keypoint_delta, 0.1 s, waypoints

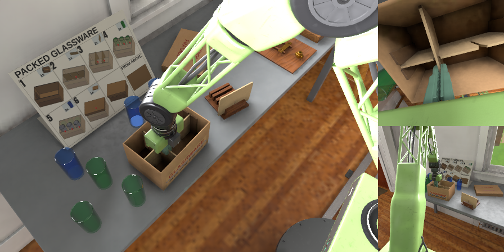R -60 819 459, 0 100 0, 64 0 77, 3. Base. Camera 907, 1 83 56, 100 -1 0

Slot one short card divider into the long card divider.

R500508500490500488510500512 B500500500
